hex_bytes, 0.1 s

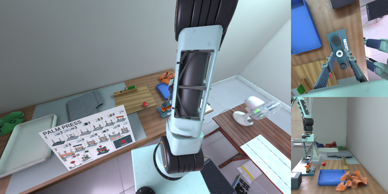R 201 593 445, 0 100 0, 39 0 -92, 37. Base. Camera 736, 0 78 63, 100 0 0

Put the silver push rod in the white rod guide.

7C77C2785800800800BC3800800800
